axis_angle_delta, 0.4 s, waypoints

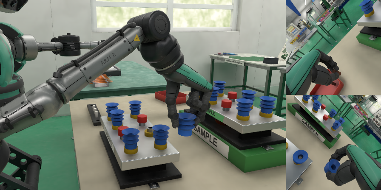R 497 -366 176, -1 1 -100, 99 16 -1, 28, tips 16 24 124, 24 66 126, 6 69 126, -10 43 56, -22 42 51. L 742 221 121, 18 -4 -98, -94 28 -18, 4, tips 15 -37 125, 24 -54 125, 7 -57 126, -10 -42 59, -21 -40 54. Base. Camera 244 -836 373, 31 92 -26, 95 -32 0

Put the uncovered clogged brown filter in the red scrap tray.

right position: 0.0 0.0 0.0; gripper: 1.3; thumb: 0.4 3.7 -1.5; index: -0.4 -2.1 -0.8; middle: -0.1 -2.1 -0.9; ring: 0.0 -0.1 0.0; little: 0.0 0.0 0.0
left position: 3.1 8.4 -3.7; rotation: -0.07 -0.12 0.99 10.2; gripper: 0.0; thumb: 0.0 -0.8 -0.2; index: -0.1 0.2 -0.1; middle: -0.1 0.4 -0.1; ring: 0.0 0.0 0.0; little: 0.1 0.0 0.0
base: 0.0 0.0 0.0
